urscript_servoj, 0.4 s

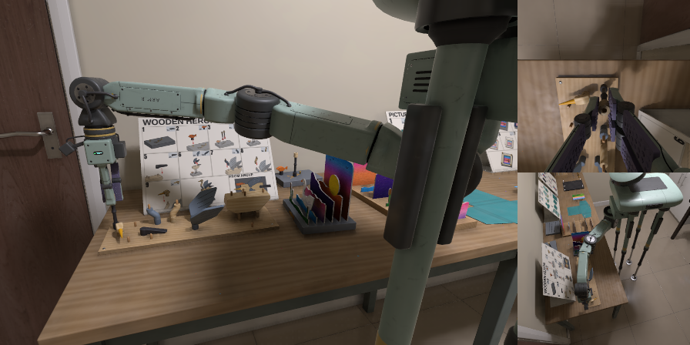R joints -47 102 -98 35 -76 95 -12, 525 631 100, 0 0 -100, 100 8 0, 12. Torso joints 618. Base. Camera -156 398 364, 93 -19 -31, -20 -98 1
servoj([-0.8185, 1.7806, -1.7175, 0.6190, -1.3290, 1.6578, -0.2181])
rq_move(229)
set_torso([0.618])
set_base([0.000, 0.000, 0.0000])

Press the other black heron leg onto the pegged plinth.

servoj([-0.8262, 1.7962, -1.7130, 0.6014, -1.3256, 1.6770, -0.2261])
rq_move(241)
